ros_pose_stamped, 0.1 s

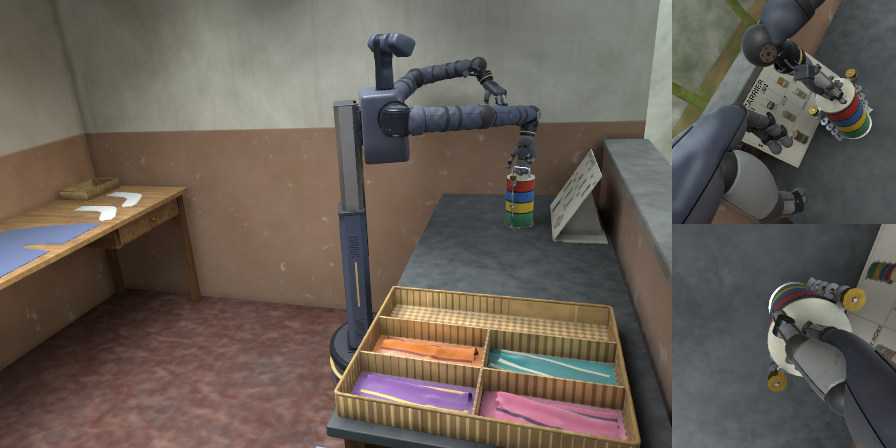R 549 -27 1040, -57 -62 -54, 36 40 -84, 0, tips 64 95 79, 23 80 105, 5 84 111, -14 79 106, -24 37 54. L 539 242 1222, 0 0 -100, -57 82 0, 46, tips 15 -16 124, 23 -77 126, 6 -77 125, -10 -40 66, -22 -39 59. Base. Camera -105 -2141 1630, -4 94 -34, 100 1 -8
right_pose: {position: {x: 0.5490, y: -0.0271, z: 1.0399}, orientation: {x: -0.318, y: -0.818, z: 0.447, w: 0.176}}
right_gripper: {position: 0.0000}
right_thumb: {thumb_x: 0.0643, thumb_y: 0.0954, thumb_z: 0.0795}
right_index: {index_x: 0.0229, index_y: 0.0803, index_z: 0.1049}
right_middle: {middle_x: 0.0048, middle_y: 0.0841, middle_z: 0.1107}
right_ring: {ring_x: -0.0137, ring_y: 0.0786, ring_z: 0.1058}
right_little: {little_x: -0.0235, little_y: 0.0374, little_z: 0.0543}
left_pose: {position: {x: 0.5388, y: 0.2418, z: 1.2216}, orientation: {x: 0.298, y: -0.954, z: 0.001, w: 0.002}}
left_gripper: {position: 0.0459}
left_thumb: {thumb_x: 0.0154, thumb_y: -0.0162, thumb_z: 0.1242}
left_index: {index_x: 0.0234, index_y: -0.0769, index_z: 0.1256}
left_middle: {middle_x: 0.0064, middle_y: -0.0774, middle_z: 0.1253}
left_ring: {ring_x: -0.0104, ring_y: -0.0399, ring_z: 0.0657}
left_little: {little_x: -0.0215, little_y: -0.0389, little_z: 0.0593}
base: {forward: 0.0000, left: 0.0000, turn_left: 0.000}

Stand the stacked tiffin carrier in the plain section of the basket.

right_pose: {position: {x: 0.5489, y: -0.0265, z: 1.0451}, orientation: {x: -0.318, y: -0.818, z: 0.446, w: 0.175}}
right_thumb: {thumb_x: 0.0644, thumb_y: 0.0953, thumb_z: 0.0795}
right_index: {index_x: 0.0229, index_y: 0.0801, index_z: 0.1045}
right_middle: {middle_x: 0.0048, middle_y: 0.0840, middle_z: 0.1107}
right_ring: {ring_x: -0.0137, ring_y: 0.0782, ring_z: 0.1057}
right_little: {little_x: -0.0236, little_y: 0.0374, little_z: 0.0542}
left_pose: {position: {x: 0.5387, y: 0.2417, z: 1.2217}, orientation: {x: 0.298, y: -0.954, z: 0.001, w: 0.002}}
left_gripper: {position: 0.0458}
left_thumb: {thumb_x: 0.0154, thumb_y: -0.0163, thumb_z: 0.1242}
left_index: {index_x: 0.0233, index_y: -0.0767, index_z: 0.1255}
left_middle: {middle_x: 0.0064, middle_y: -0.0778, middle_z: 0.1254}
left_ring: {ring_x: -0.0104, ring_y: -0.0400, ring_z: 0.0657}
left_little: {little_x: -0.0213, little_y: -0.0389, little_z: 0.0593}
